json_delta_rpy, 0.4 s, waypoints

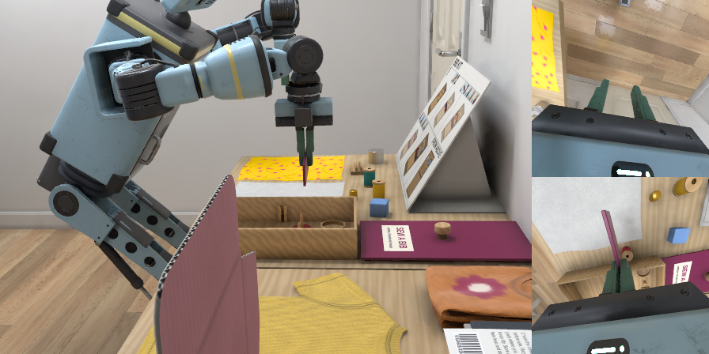R 504 -516 120, 0 1 -100, 100 -1 0, 4. L 420 148 182, 0 0 -100, 0 100 0, 40. Base. Camera 561 -1753 467, -11 95 -29, 99 10 -5

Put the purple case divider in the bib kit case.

{"right": {"position": {"x": -48.8, "y": -130.7, "z": -10.1}, "rotation": {"roll": -0.4, "pitch": 0.0, "yaw": -0.9}, "grip": 0.00}, "left": {"position": {"x": 0.0, "y": 0.1, "z": 0.2}}, "base": {"forward": 0.0, "left": -0.2, "turn_left": 0.0}}
